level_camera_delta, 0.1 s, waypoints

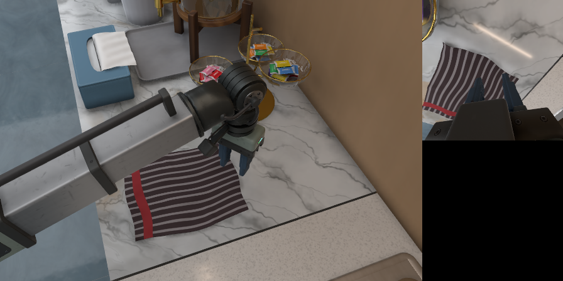R 53 663 492, -1 100 0, 85 0 -53, 36. Camera 737, 0 77 64, 100 0 0

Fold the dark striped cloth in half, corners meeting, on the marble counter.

R504501502500497499500
